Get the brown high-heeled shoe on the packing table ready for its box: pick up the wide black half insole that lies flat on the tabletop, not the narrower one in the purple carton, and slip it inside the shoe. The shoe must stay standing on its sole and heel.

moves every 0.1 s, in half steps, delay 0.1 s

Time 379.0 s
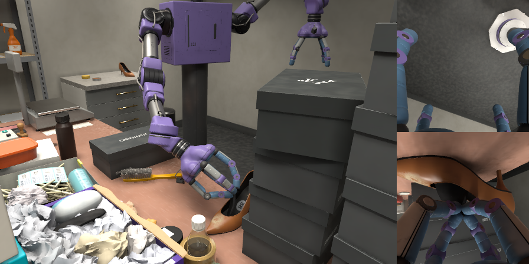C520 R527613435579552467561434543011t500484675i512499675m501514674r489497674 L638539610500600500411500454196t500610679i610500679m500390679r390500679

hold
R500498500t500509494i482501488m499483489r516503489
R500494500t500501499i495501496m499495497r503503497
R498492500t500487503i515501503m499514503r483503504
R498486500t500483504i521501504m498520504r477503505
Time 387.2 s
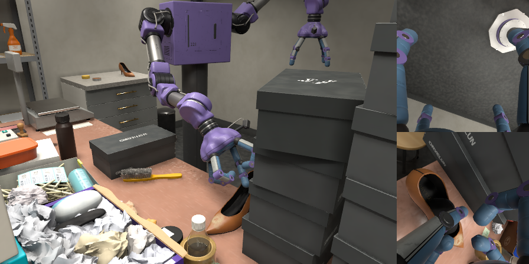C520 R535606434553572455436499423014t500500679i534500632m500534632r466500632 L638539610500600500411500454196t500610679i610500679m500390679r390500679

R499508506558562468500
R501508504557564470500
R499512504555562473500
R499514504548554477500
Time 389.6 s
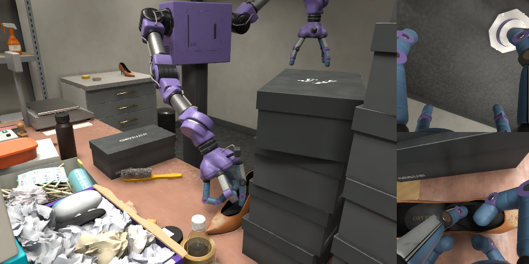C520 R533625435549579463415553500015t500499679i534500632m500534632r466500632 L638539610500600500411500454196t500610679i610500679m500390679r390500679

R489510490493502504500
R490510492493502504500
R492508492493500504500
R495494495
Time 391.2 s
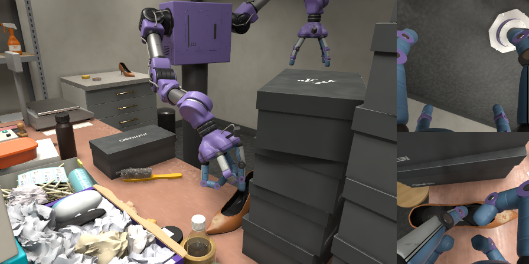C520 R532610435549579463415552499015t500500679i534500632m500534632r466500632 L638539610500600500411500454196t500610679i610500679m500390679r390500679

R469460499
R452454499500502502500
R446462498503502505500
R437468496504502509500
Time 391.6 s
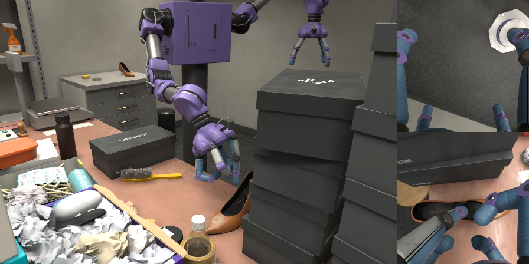C520 R525603435547579462414551500015t500499679i534500632m500534632r466500632 L638539610500600500411500454196t500610679i610500679m500390679r390500679

R429472496505504511500
R425476497505504511500
R432480497505504511500
R456488498502502508500
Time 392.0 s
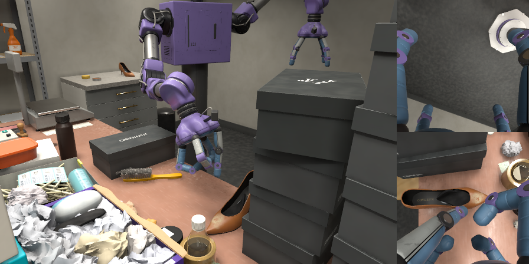C520 R512598434541583463411545503015t500499679i534500632m500534632r466500632 L638539610500600500411500454196t500610679i610500679m500390679r390500679

hold
hold
hold
hold
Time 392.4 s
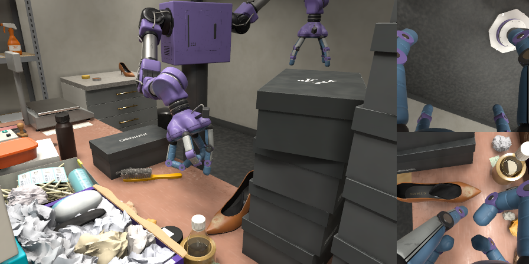C520 R506596434538585463410542504015t500499679i534500632m500534632r466500632 L638539610500600500411500454196t500610679i610500679m500390679r390500679

R532522497499498494500
R563542496499496488500
R577552496499494486500
R573546495497496486500
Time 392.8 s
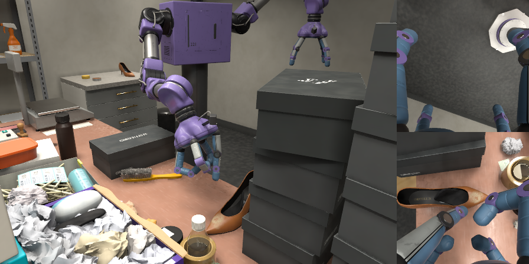C520 R514602433543583464412547502015t500499679i534500632m500534632r466500632 L638539610500600500411500454196t500610679i610500679m500390679r390500679

R566542499500496490500
R556538501503494495500
R542532505503494497500
R530530507504496499500
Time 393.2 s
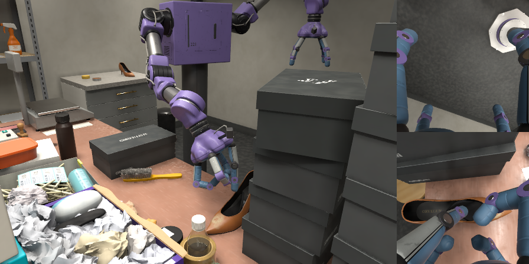C520 R528611434550580468415552499015t500499679i534500632m500534632r466500632 L638539610500600500411500454196t500610679i610500679m500390679r390500679

R520530508
R515528505
R510526506
R512520506
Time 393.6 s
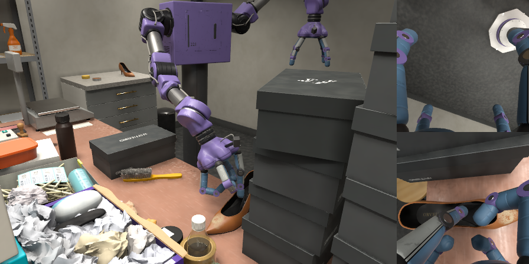C520 R532617435550581469415553499015t500500679i534500632m500534632r466500632 L638539610500600500411500454196t500610679i610500679m500390679r390500679

R512516507
R514510505
R512510506
R512510506
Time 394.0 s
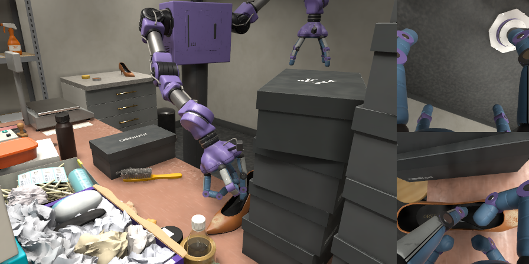C520 R534620436550581469415553499014t500500679i534500632m500534632r466500632 L638539610500600500411500454196t500610679i610500679m500390679r390500679

R512510506
R509510504
R505508503
R502510501
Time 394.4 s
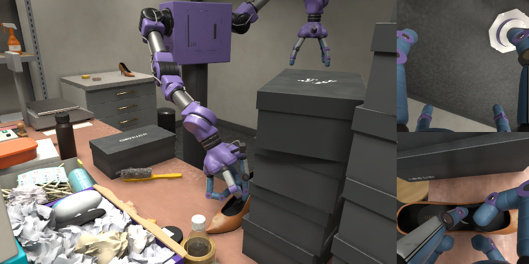C520 R536622437550581469415553499014t500500679i534500632m500534632r466500632 L638539610500600500411500454196t500610679i610500679m500390679r390500679

R499508502
R497504503
R493504504
R492502502
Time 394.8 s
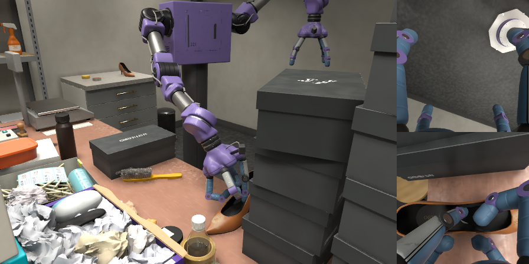C520 R535623438550581469415553499014t500500679i534500632m500534632r466500632 L638539610500600500411500454196t500610679i610500679m500390679r390500679

R491496498
R492490492
R491490488496504499500
R491492486492506500500
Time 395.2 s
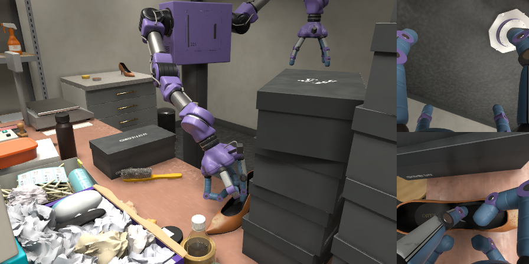C520 R534622437550581468415553499015t500499679i534500632m500534632r466500632 L638539610500600500411500454196t500610679i610500679m500390679r390500679

R494498491494506499500
R499496494
hold
hold
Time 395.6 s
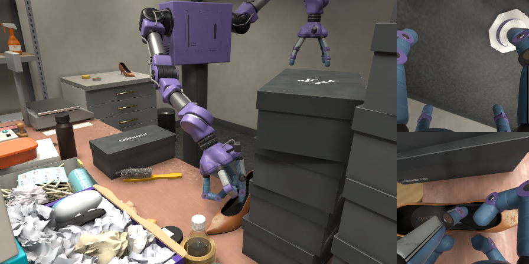C520 R533621435549579464415553500015t500500679i534500632m500534632r466500632 L638539610500600500411500454196t500610679i610500679m500390679r390500679

R500508502t500501500
R499514504
R499516504
R499514502
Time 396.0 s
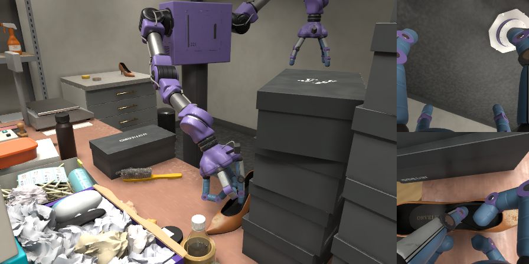C520 R533623436549579464415553500014t500500679i534500632m500534632r466500632 L638539610500600500411500454196t500610679i610500679m500390679r390500679

R498512500
R499512502t500499500
R497508503
R495504505
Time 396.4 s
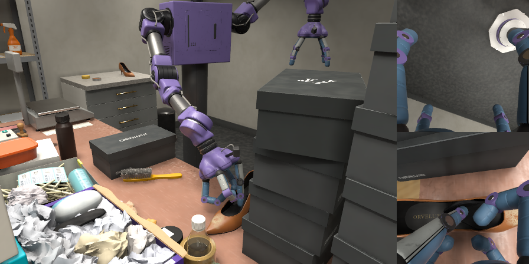C520 R532625436549579464415553500015t500500679i534500632m500534632r466500632 L638539610500600500411500454196t500610679i610500679m500390679r390500679

R493502506t500500499
R493502506
R493504506
R493502506
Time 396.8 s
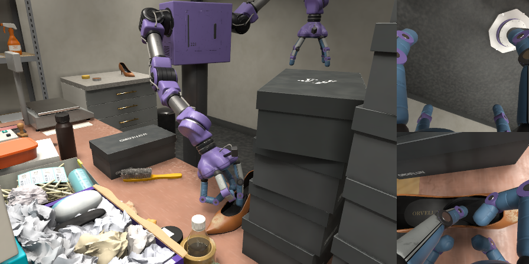C520 R531626437549579464415553500015t500499679i534500632m500534632r466500632 L638539610500600500411500454196t500610679i610500679m500390679r390500679

Rt500501500
Rt500502500
R500502500t500502499
hold
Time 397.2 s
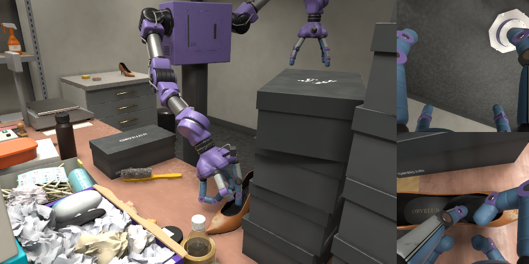C520 R530626437549579464415553500015t500500679i534500632m500534632r466500632 L638539610500600500411500454196t500610679i610500679m500390679r390500679

Rt500502499
hold
R500500500
R501494498
R504486493
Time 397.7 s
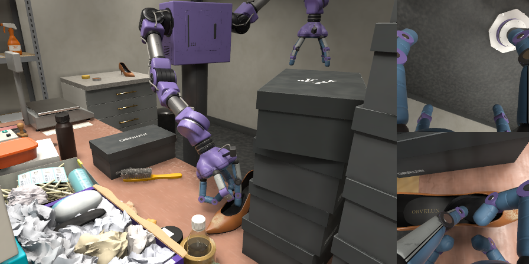C520 R530625437549579464415553500014t500500679i534500632m500534632r466500632 L638539610500600500411500454196t500610679i610500679m500390679r390500679

R510482491502500500500
R515484492
R514494499501500498500t500499500
R511502504
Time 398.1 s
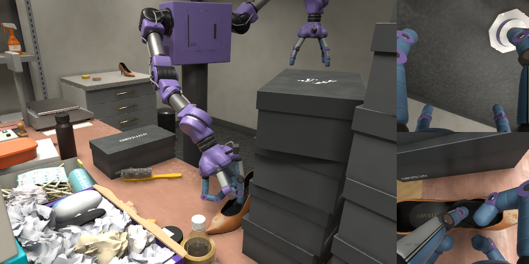C520 R533623436550579465416554501013t500501678i534500632m500534632r466500632 L638539610500600500411500454196t500610679i610500679m500390679r390500679

R507508504
R503510505t500499501
R497508505
R493506506
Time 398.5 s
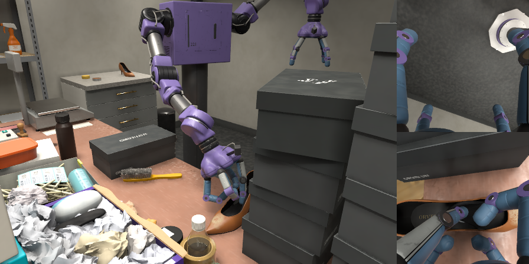C520 R534624437550579465416554501014t500500679i534500632m500534632r466500632 L638539610500600500411500454196t500610679i610500679m500390679r390500679

R493504506
R493502506
R492494500
R493484496
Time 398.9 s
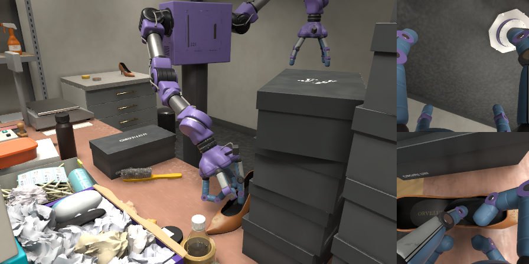C520 R532624438550579465416554501015t500499679i534500632m500534632r466500632 L638539610500600500411500454196t500610679i610500679m500390679r390500679

R494470491
R493460489499500502500
R484452491497500503500
R474448494497500503500
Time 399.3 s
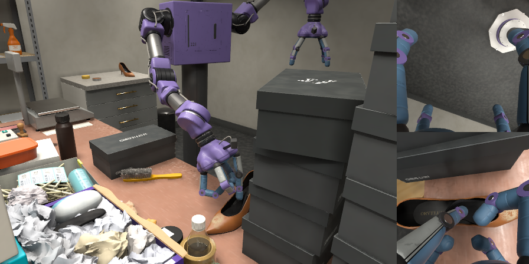C520 R531618436549579464415553500015t500500679i534500632m500534632r466500632 L638539610500600500411500454196t500610679i610500679m500390679r390500679

R458446495499500504500
R445442492501502506500
R433444495502502510500
R432452497503502512500
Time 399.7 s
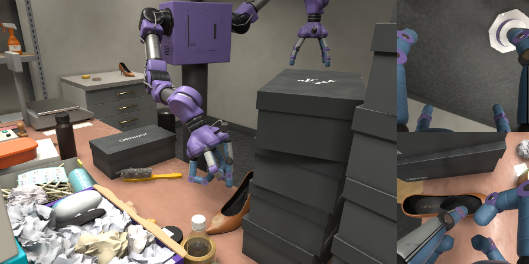C520 R519604435545581463413549501015t500500679i534500632m500534632r466500632 L638539610500600500411500454196t500610679i610500679m500390679r390500679

R455472500504502507500
R482490500
hold
hold
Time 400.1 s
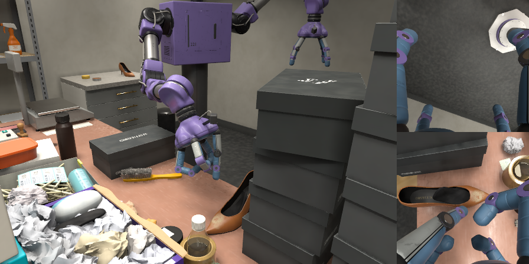C520 R513601435542583463411546503015t500500679i534500632m500534632r466500632 L638539610500600500411500454196t500610679i610500679m500390679r390500679

R521506495493488504500
R543514492485476508500
R555518489483470508500
R553518490481470508500
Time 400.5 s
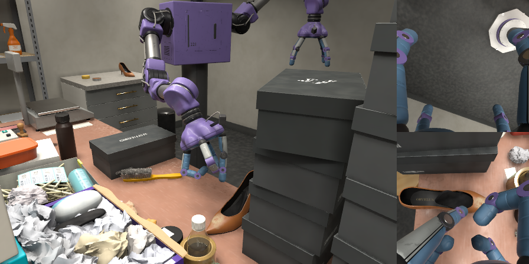C520 R520603434544582463410542486015t500500679i534500632m500534632r466500632 L638539610500600500411500454196t500610679i610500679m500390679r390500679

R549518491481472506500
R546520493483474508500
R538522495487480507500
R533526499489486507500
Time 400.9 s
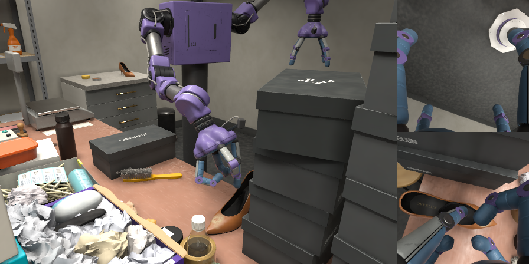C520 R530607432547580463413534465015t500500679i534500632m500534632r466500632 L638539610500600500411500454196t500610679i610500679m500390679r390500679

R525528502491490506500
R523528503493492506500
R513518501
R504506499498498500500
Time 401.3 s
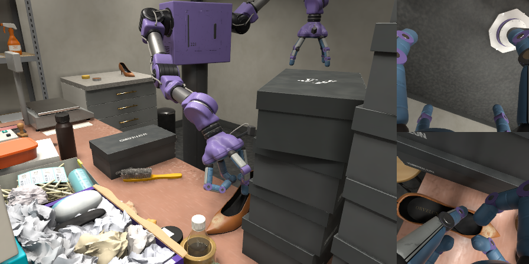C520 R534613432546580461414529458015t500500679i534500632m500534632r466500632 L638539610500600500411500454196t500610679i610500679m500390679r390500679

R500500500
hold
hold
R500508502
R500518502502502500500
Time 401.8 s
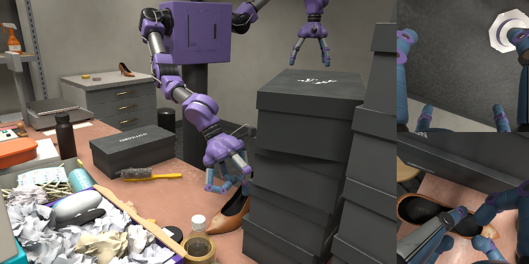C520 R534613432546580461414529458015t500500679i534500632m500534632r466500632 L638539610500600500411500454196t500610679i610500679m500390679r390500679

R499522506507508494500
R498520511512516489500
R493522516515520486500
R495520514515520486500
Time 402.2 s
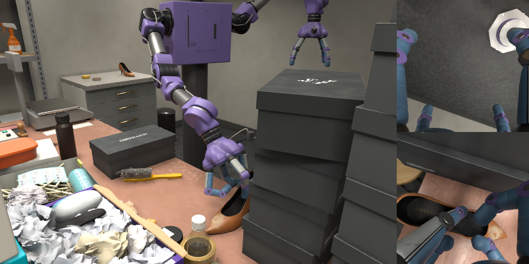C520 R534617434547580463413536467014t500500679i534500632m500534632r466500632 L638539610500600500411500454196t500610679i610500679m500390679r390500679

R497524513516520488500
R498526511514520491500
R500522508512518491500
R501516506510514491500
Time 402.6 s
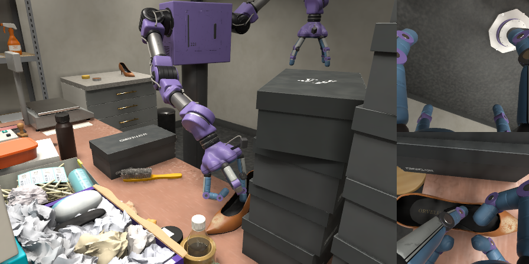C520 R534622437549580464413546484014t500500679i534500632m500534632r466500632 L638539610500600500411500454196t500610679i610500679m500390679r390500679

R501512504507512494500
R501508504505510497500
hold
hold
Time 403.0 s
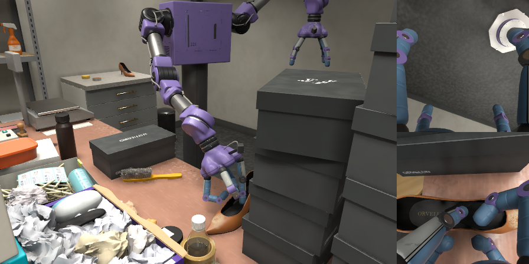C520 R534624437549580464414550494014t500500679i534500632m500534632r466500632 L638539610500600500411500454196t500610679i610500679m500390679r390500679

hold
R497504503
R495504503t500499500
R492504502
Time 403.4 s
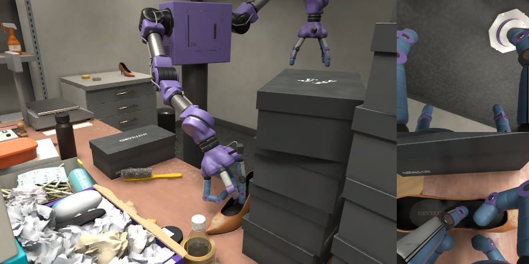C520 R533624438549580464414550494014t500500679i534500632m500534632r466500632 L638539610500600500411500454196t500610679i610500679m500390679r390500679

R492504500502500500500t500500499
R489508498503506497500
R489510496505512495500
R488510494
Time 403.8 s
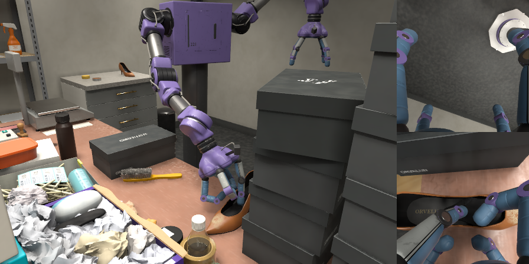C520 R532625437549579464415552498016t500498679i534500632m500534632r466500632 L638539610500600500411500454196t500610679i610500679m500390679r390500679

R488510494498502499500t500502499
R488510494496500501500
R490510494t500502499
Rt500502500
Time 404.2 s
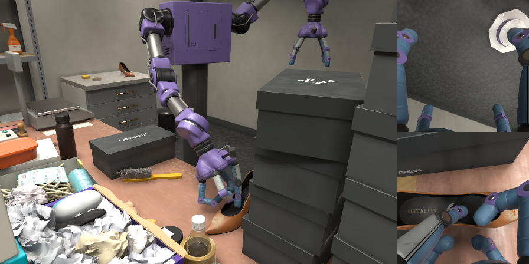C520 R529627436549579462415552499015t500499678i534500632m500534632r466500632 L638539610500600500411500454196t500610679i610500679m500390679r390500679

R498504499t500502500
hold
Rt500502499
R500502500
R504496501
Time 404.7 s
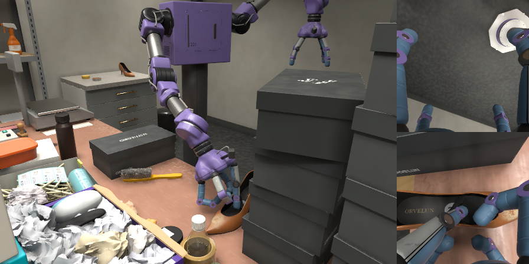C520 R529627436549579462415552499014t500500679i534500632m500534632r466500632 L638539610500600500411500454196t500610679i610500679m500390679r390500679

R511490504502500500500t500502499
R513484503
R513482503
R511480504t500499500
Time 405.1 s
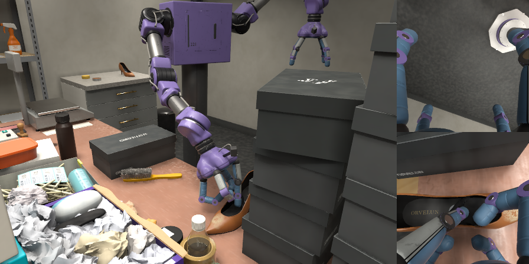C520 R531624436549579463415553499012t500502678i534500632m500534632r466500632 L638539610500600500411500454196t500610679i610500679m500390679r390500679

R509480504502500500500t500498501
R502478501
R499476502
R488470503
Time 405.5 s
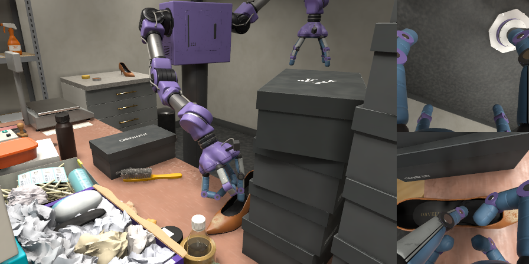C520 R532620437549579463415553500014t500500679i534500632m500534632r466500632 L638539610500600500411500454196t500610679i610500679m500390679r390500679

R482468504
R486478501
hold
hold
